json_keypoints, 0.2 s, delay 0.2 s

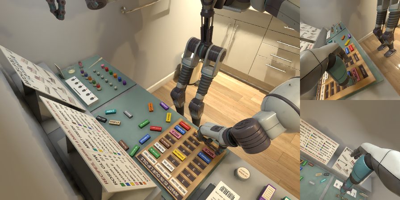R 696 -120 547, 0 0 -100, 100 0 0, 119, tips 21 -13 152, 30 130 154, 6 130 155. L 557 443 79, 0 0 -100, 5 100 0, 44, tips 21 -14 153, 21 -102 154, 9 -55 91. Camera 1001 578 782, -47 -52 -71, -71 70 -4
{"right": {"points": [695.9, -120.5, 667.3, 626.3, -120.4, 547.3, 765.3, -120.4, 547.2], "thumb": [21.3, -13.5, 151.9], "index": [30.0, 129.6, 153.6], "middle": [5.7, 130.3, 154.5]}, "left": {"points": [556.7, 443.6, 198.8, 558.6, 475.3, 78.8, 555.1, 411.6, 78.9], "thumb": [21.3, -13.9, 153.0], "index": [21.4, -101.7, 154.2], "middle": [8.7, -54.6, 91.0]}}

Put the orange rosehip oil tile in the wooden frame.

{"right": {"points": [696.6, -121.1, 666.7, 626.9, -120.9, 546.8, 765.9, -121.0, 546.6]}, "left": {"points": [551.9, 340.5, 205.8, 558.5, 371.9, 85.7, 544.1, 308.7, 85.9], "thumb": [21.1, -13.2, 153.0], "index": [21.4, -102.3, 154.2], "middle": [8.7, -54.5, 92.8]}}
